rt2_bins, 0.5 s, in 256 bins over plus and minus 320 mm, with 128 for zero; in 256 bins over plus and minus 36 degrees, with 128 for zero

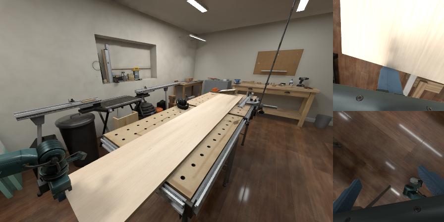R 281 -441 189, 20 -19 -96, -92 -36 -12, 110. L 354 457 7, 1 18 -98, -46 -87 -17, 0. Base. Head 11 20. Camera 117 20 458, 92 18 -34, 19 -98 0

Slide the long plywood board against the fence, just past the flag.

0 128 128 128 128 128 128 0 130 126 128 128 128 128 255 128 128 128 128 128
